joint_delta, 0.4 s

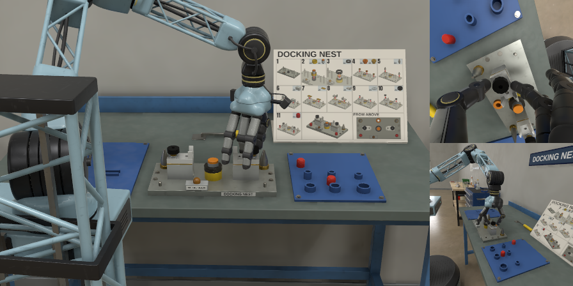R joints -16 54 -75 112 59 66 118, 549 -351 101, 0 0 -100, -93 38 0, 38, tips 0 -33 176, 30 94 176, 0 28 178, -30 95 177. Torso joints 478. Base. Camera -911 -462 750, 91 13 -40, 14 -99 -1

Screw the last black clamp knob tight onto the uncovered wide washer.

R522450556500451451170501t500500499i500526484m500501500r500524485 T501 B500500500
